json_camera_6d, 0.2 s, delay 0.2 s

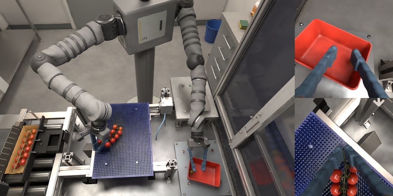R -243 247 867, -20 77 61, -81 -48 34, 3. L 268 368 931, 5 100 6, -100 6 -4, 31. Camera 1033, 0 -58 -82
{"right": {"position": [-0.243, 0.247, 0.867], "rotation": [-0.549, 0.424, -0.720, -0.811, -0.479, 0.336], "gripper": 0.003}, "left": {"position": [0.268, 0.368, 0.931], "rotation": [0.043, 0.055, -0.998, -0.998, 0.055, -0.040], "gripper": 0.031}}

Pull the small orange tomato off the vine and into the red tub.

{"right": {"position": [-0.243, 0.247, 0.867], "rotation": [-0.549, 0.424, -0.721, -0.811, -0.479, 0.336], "gripper": 0.000}, "left": {"position": [0.259, 0.306, 0.892], "rotation": [0.041, 0.048, -0.998, -0.998, 0.049, -0.039], "gripper": 0.031}}
